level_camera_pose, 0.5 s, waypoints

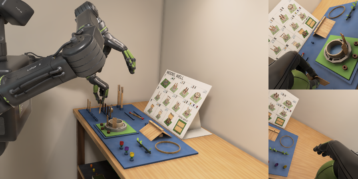R -60 209 1034, 0 100 0, 99 0 15, 96, tips 15 -12 123, 21 106 124, 4 106 125, -13 107 122, -28 104 102. L -160 475 1471, 0 100 -1, -100 0 9, 0, tips 15 -39 124, 17 -51 125, 6 -44 66, -10 -41 60, -21 -40 54. Base. Camera 601, 1 26 96, 100 -4 0
R485552508500600500599500515096t500500500i500500500m500500500r500500500l500500500 L460619618500600499400500509000t500500500i500500500m500500500r500500500l500500500 B500500500

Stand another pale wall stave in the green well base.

L468619606501600498407501537000t501495498i500505498l501500500
